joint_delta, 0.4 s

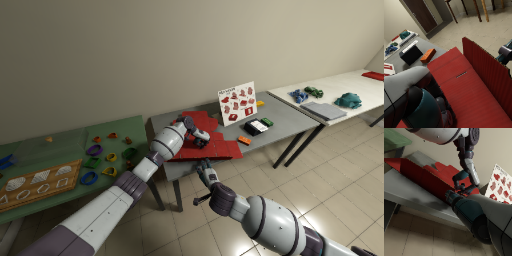R joints 27 42 -57 128 -10 -75 66, 485 -85 801, 18 1 -98, 98 5 18, 33, tips 72 128 92, 38 174 124, 7 188 127. L joints 55 7 -37 66 58 -74 -54, 747 -74 798, 0 0 -100, -14 99 0, 0, tips 30 -54 100, 28 -49 149, 8 -54 93. Torso joints 532. Base. Head 0 42. Camera 155 -1 1516, 74 0 -67, 0 -100 0

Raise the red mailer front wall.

R511495505492513500492501t500500500i501504495m499502497 L497501500493499505492500t500500500i500500500m500500500 T499 B500500500
